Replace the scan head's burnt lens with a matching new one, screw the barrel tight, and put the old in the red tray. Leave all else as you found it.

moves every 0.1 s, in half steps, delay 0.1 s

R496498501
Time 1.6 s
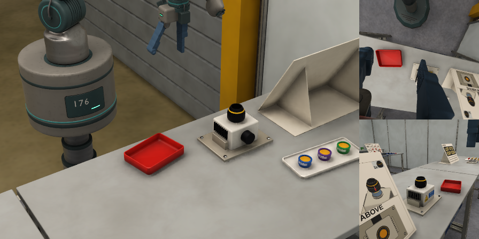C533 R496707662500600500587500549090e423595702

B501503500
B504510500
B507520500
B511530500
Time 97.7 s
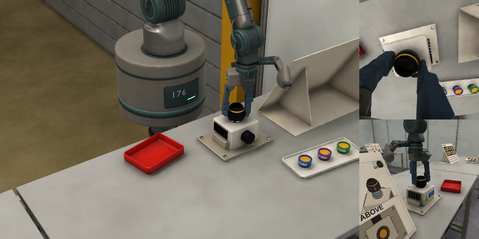C533 R547749634502600499600498509054e514608683

R501484521502466506500
R500484519502468506500
R500484517502474506500
R501484515499480504500
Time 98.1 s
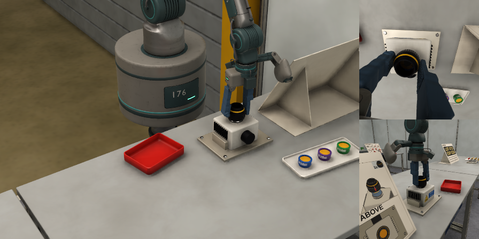C533 R547749636502600500594498534054e514607684

R503484514499490504500
R502484512
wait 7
R503488509
R503494509499500504514
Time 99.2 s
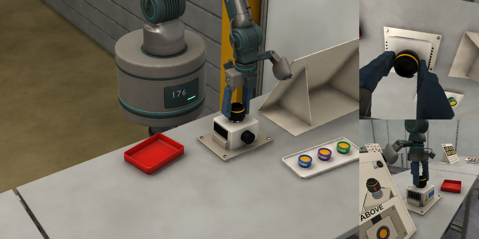C533 R547749636502600500591498540054e514607684

hold
hold
hold
R499500498499502503500
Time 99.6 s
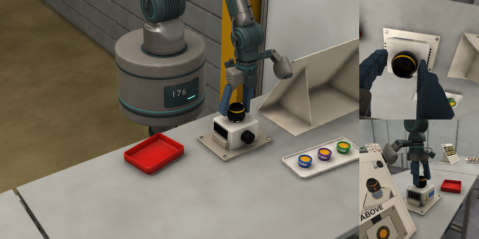C533 R547748638501600500591499540068e514607684

R502500499501508502500
R504498501500516500500
R503498497500526500500
R502498493500532500500
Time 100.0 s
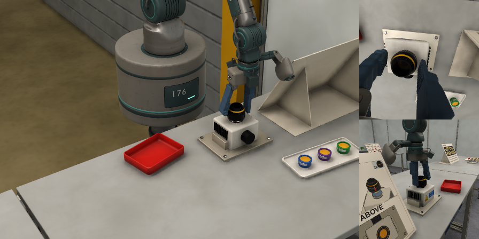C533 R548749637500600500594500534068e515608684

R501496491500534500500
R502496493499536498500
R502498493497536499500
R501498491498536501500
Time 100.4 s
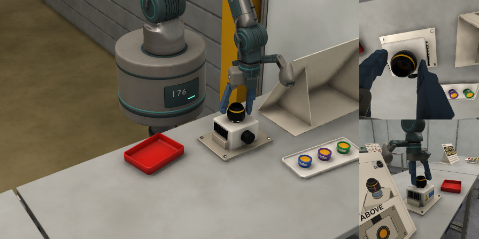C533 R549748635500600500600500509068e515608683

R499498492500534500500
R497500492500534500500
R497498491500536500500
R497498491500536500500
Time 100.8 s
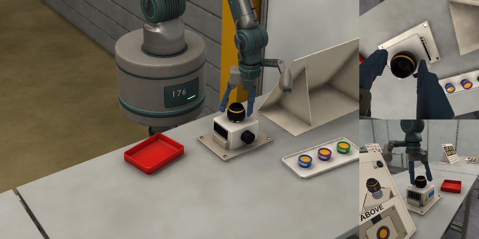C533 R549749633500600500598500482068e516609682

R495498491500534500500
R494498494500534500500
R493496492498536501500
R493498492498536501500
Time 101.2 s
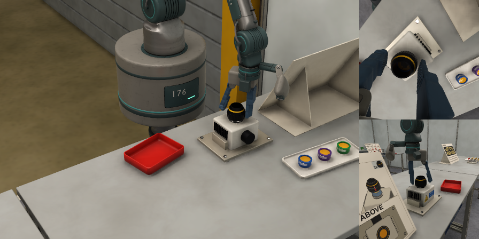C533 R548749631500600501590500456068e515610680

R494498494500534500500
R494498494500534500500
R494498494500536500500
R492498494498536501500
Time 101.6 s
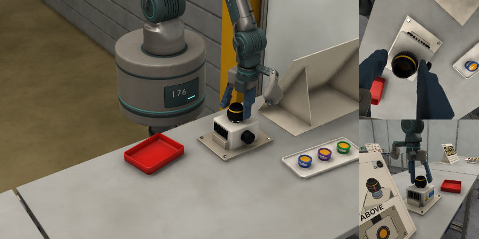C533 R547749629500600500574500433068e515610680

R490498495498534501500
R490498495500534500500
R490498495500536500500
R490498497500536500500
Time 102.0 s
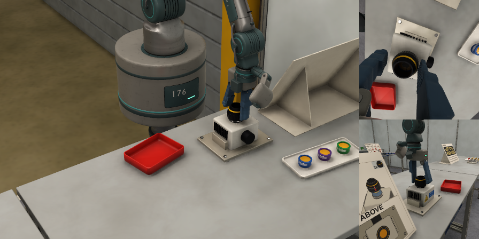C533 R545749628500600500554500416068e514610679

R489498499500534500500
R489498499500534500500
R489498499498536501500
R489498499498536501500
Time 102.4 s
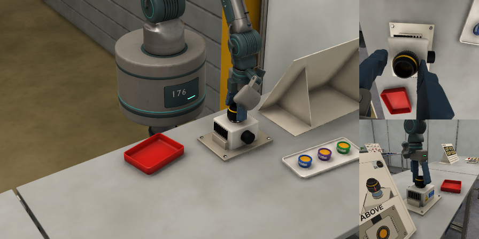C533 R543749627500600500529500404068e513610678

R489498499500534500500
R487498500500534500500
R488498502500536500500
R491498503500536500500
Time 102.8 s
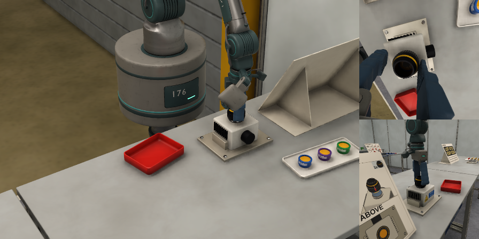C533 R540749626500600500498500400068e512610678

R491498503500534500500
R489498504500534500500
R489498506500536500500
R489498506500536500500
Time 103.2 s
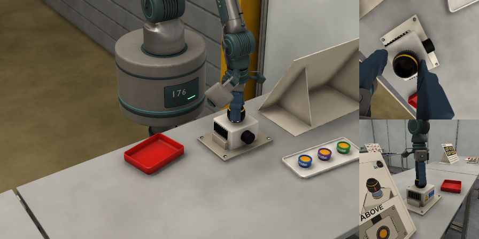C533 R539749627500600500474500403068e511609678

R489498506500534500500
R489498506500534500500
R490498508501536502500
R490498508501536502500
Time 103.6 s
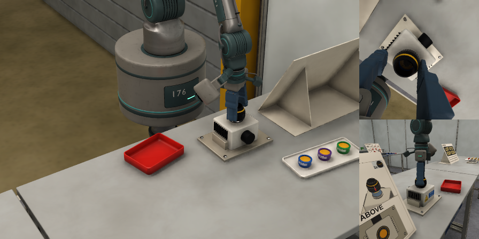C533 R536749628500600500446500416068e509609679

R492498509500534500500
R493498511500534500496
R497498510500528500500
R499498509500518500493
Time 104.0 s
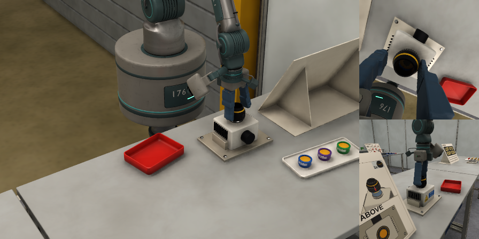C533 R535750629500600500428500431066e509608679

R501498508500510500500
R503498508
hold
hold
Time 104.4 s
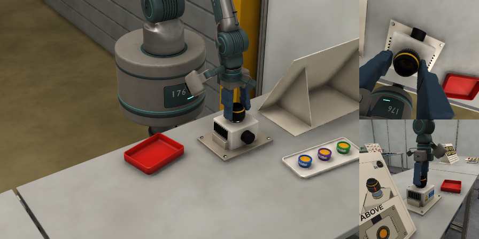C533 R534750630500600500421500438059e509608680

R504498505500498500460
R504498505500498500460
R504498505500498500490
R504498505500500500490
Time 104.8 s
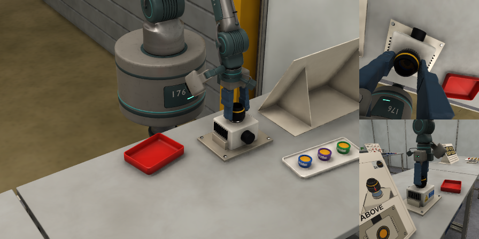C533 R534750630500600500421500438054e509608680

R504498505500500500490
R504498505500498500500
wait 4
R506496504500492500500
R507492502500482500500
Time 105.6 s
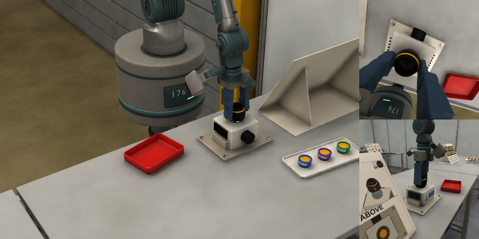C533 R534750630500600500422500438054e509608680

R509492501500472500500
R511492501500466500500
R513492500500464500500
R513492500500462500500
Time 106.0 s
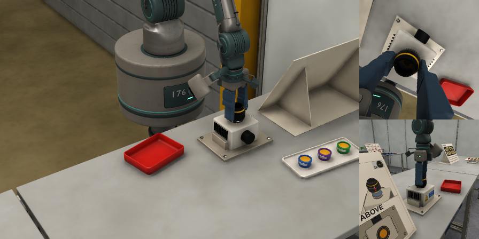C533 R535750629500600500436500423054e509608680

R513492502500462500500
R513492502500464500500
R514490504500464500500
R514490504500462500500
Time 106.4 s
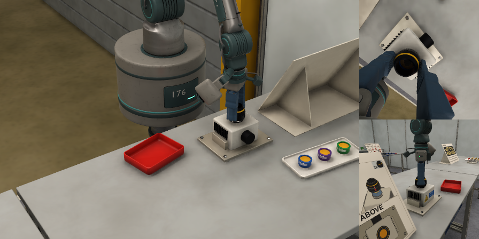C533 R537749628500600500460500408054e510609679

R516490505500462500500
R515490506500464500500
R515490507500464500500
R515490507500464500500
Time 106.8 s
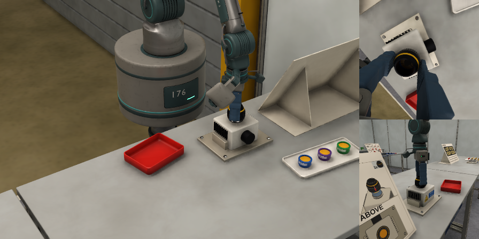C533 R539749627500600500487500401054e511609679

R516488509500464500500
R516488509500464500500
R517488511500464500500
R517488511500466500500
